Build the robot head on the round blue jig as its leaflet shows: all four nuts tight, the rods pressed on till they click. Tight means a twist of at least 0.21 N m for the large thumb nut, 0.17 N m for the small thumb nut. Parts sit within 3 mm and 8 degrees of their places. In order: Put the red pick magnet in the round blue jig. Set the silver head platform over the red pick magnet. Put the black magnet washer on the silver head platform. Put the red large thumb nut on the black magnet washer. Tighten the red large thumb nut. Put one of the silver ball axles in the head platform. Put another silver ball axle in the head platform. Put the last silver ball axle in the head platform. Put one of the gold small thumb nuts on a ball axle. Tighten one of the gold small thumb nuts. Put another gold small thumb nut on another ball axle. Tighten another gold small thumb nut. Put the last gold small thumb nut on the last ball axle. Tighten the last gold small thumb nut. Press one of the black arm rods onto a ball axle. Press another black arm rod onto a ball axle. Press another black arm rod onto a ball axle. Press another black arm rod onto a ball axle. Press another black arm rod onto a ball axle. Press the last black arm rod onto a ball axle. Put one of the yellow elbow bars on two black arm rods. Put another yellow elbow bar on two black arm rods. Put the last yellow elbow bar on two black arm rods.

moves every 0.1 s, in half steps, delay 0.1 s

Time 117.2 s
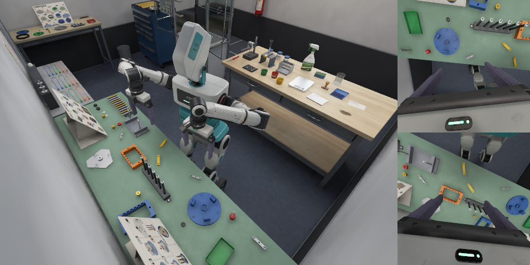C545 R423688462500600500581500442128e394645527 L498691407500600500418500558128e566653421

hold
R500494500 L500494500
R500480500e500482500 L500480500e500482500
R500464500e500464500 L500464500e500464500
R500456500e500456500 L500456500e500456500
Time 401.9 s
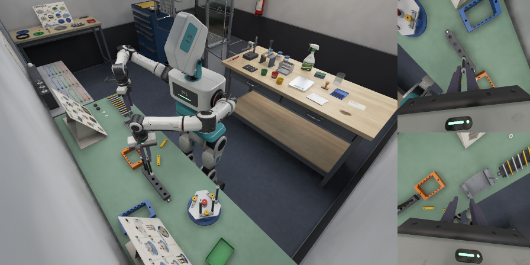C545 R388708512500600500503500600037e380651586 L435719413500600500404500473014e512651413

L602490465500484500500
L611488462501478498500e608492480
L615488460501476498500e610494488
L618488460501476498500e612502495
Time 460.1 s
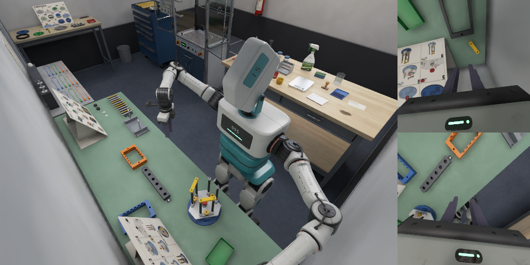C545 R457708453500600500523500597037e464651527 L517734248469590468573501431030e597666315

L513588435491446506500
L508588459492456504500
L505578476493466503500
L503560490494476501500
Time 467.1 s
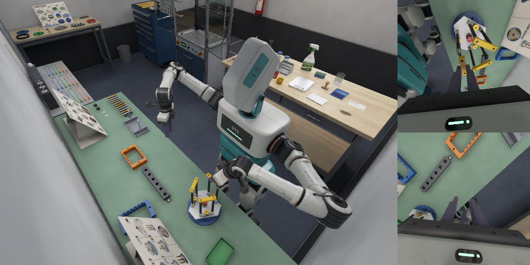C545 R457708453500600500523500597037e464651527 L515709381467586538424500435015e602657317

L503504502
hold
hold
hold
hold
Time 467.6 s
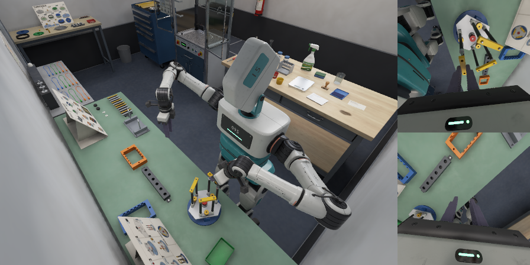C545 R457708453500600500523500597037e464651527 L516710382468587538424500435015e602657317

hold
L498508499
L498516499
L500516500
L500512500
L500512500
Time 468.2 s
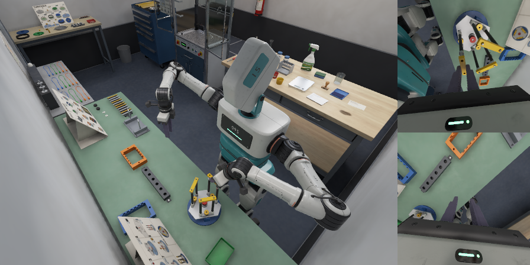C545 R457708452500600500523500597037e464651527 L516713382468587538424500435015e601658317

L500510500
L500506500
hold
hold
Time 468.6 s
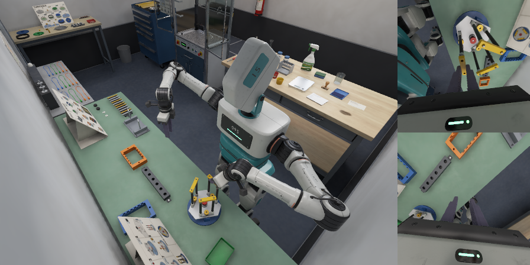C545 R457708452500600500523500597037e464651527 L516714382468587538424500435015e601659317

hold
L500508500
L500514500
L500512500
hold
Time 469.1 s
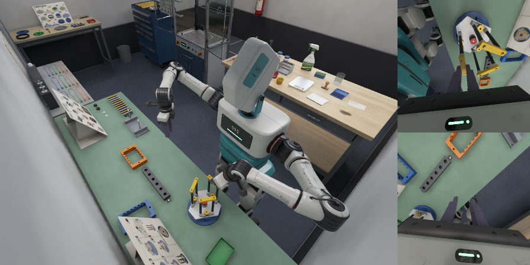C545 R457708452500600500523500597037e464651527 L516716382468587538424500435015e601660317

L500502500
L500500500500500500515
L500500500
hold
hold
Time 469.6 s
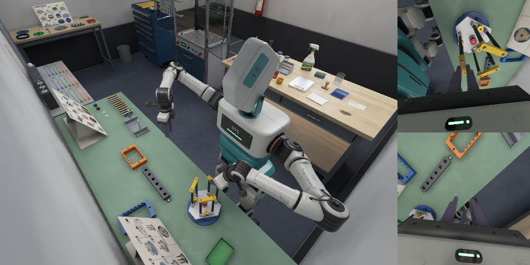C545 R457708452500600500523500597037e464651527 L515716382468587538424500435018e601660317

hold
hold
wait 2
L501474498500500500540
L500446490498496499500e504472508
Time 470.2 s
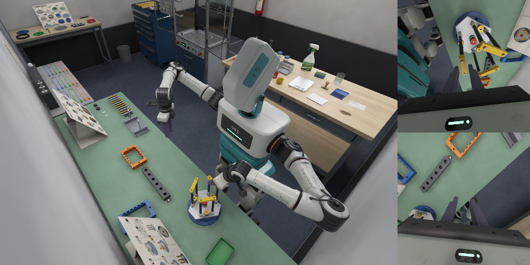C545 R457708452500600500523500597037e464651527 L516714381468587538424500435030e602659317

L495438462493484493500
L495444432487474488500
L494462409485470484500
L497480399486466482500
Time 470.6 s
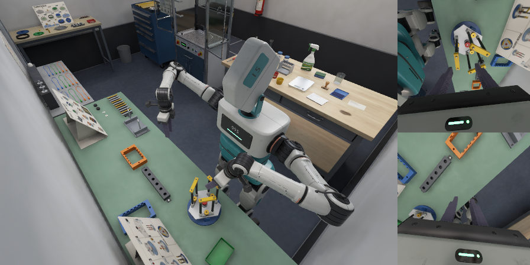C545 R457708453500600500523500597037e464651527 L515703368469592526436500423070e602652319

L504490399487464481500
L514494402486464478500e500480507
L529494405486462478500
L544494408488462476500
